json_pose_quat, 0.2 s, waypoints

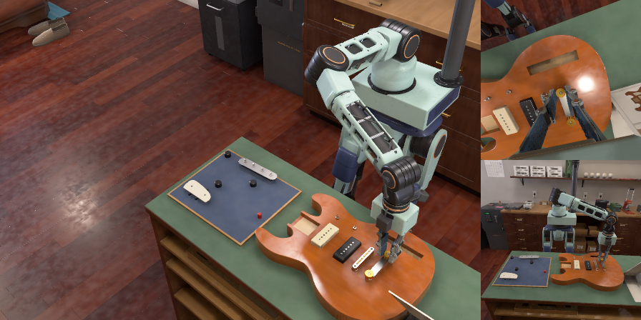R 517 311 922, -1 0 -100, 7 100 0, 21. Base. Camera 1390 715 2097, -51 -54 -67, -68 73 -7
{"arm": {"position": [0.517, 0.311, 0.922], "rotation": [0.004, -0.036, -0.999, -0.002], "gripper": 0.021}, "base": [0.000, 0.000, 0.000]}

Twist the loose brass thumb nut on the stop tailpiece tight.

{"arm": {"rotation": [0.004, -0.083, -0.996, -0.002], "gripper": 0.000}}
